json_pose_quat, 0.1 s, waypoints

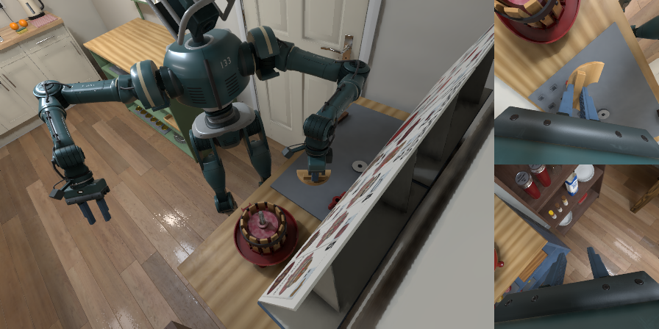R 407 -469 1060, 49 -6 -87, -13 -99 0, 40. L 476 222 1017, 0 0 -100, -92 38 0, 13. Base. Camera 924 -15 1701, -64 5 -76, 26 95 -16
{"right": {"position": [0.407, -0.469, 1.060], "rotation": [0.015, 0.964, -0.063, 0.258], "gripper": 0.040}, "left": {"position": [0.476, 0.222, 1.017], "rotation": [0.001, 0.555, -0.832, 0.001], "gripper": 0.013}, "base": [0.000, 0.000, 0.000]}

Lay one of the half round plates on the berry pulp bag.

{"right": {"position": [0.408, -0.469, 1.060], "rotation": [0.015, 0.963, -0.064, 0.260], "gripper": 0.041}, "left": {"position": [0.518, 0.190, 1.029], "rotation": [-0.001, 0.669, -0.743, 0.000], "gripper": 0.000}}
